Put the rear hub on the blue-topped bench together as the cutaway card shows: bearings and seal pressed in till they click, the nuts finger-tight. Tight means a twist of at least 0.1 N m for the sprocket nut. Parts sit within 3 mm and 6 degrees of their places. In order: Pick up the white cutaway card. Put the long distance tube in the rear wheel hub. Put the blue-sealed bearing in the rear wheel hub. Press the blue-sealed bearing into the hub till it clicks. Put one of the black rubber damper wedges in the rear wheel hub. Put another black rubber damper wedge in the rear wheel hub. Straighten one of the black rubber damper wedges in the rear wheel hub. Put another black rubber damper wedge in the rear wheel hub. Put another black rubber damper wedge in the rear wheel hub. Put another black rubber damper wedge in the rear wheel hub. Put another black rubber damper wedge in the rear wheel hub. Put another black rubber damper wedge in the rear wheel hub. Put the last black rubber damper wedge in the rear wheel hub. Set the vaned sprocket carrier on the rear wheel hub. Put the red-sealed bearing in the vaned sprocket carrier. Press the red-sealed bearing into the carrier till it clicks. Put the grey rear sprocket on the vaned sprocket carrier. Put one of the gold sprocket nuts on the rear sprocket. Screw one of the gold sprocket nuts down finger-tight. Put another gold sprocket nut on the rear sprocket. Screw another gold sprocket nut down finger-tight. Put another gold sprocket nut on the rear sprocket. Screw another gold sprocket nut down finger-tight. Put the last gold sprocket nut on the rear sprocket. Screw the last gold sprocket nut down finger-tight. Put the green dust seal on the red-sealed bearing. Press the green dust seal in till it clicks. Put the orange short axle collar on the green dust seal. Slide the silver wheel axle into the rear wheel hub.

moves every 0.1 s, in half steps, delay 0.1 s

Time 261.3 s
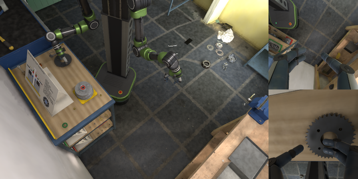C563 R377817470506600494434508575048t500467632i512532633m488532633e433765536 L589770406500600500593500464040t500529645i512472647m488472646e534764471

hold
hold
R501500502
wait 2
R501502502
R499514502
R499528502
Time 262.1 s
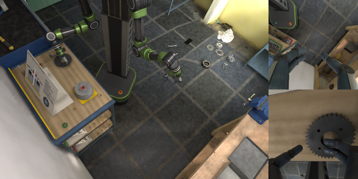C563 R377817470506600494434508575051t500465632i512533633m488533633e433765536 L589770406500600500593500464040t500529645i512472647m488472646e534764471

R499536502
R499538502
R499534502
R501530504
